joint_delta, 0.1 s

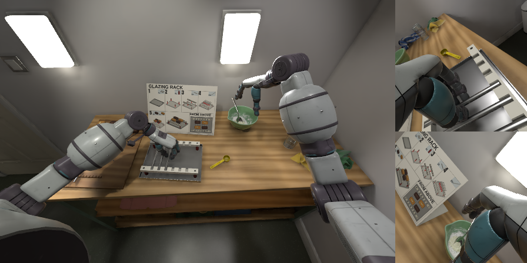R joints 50 22 -23 99 43 -91 -3, 741 -121 281, 0 0 -100, 82 57 0, 119, tips 21 -14 152, 30 130 154, 6 130 155. L joints 27 49 -30 106 81 -74 -54, 528 235 66, 0 0 -100, -12 99 0, 8, tips 21 -43 153, 34 -71 154, 8 -72 155. Torso joints 566. Base. Camera 110 14 726, 67 12 -73, 17 -99 0

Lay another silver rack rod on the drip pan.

Rt500500500i500500500m500500500 L500500500501500501500507t500505500i500495500m500495500 B500500500
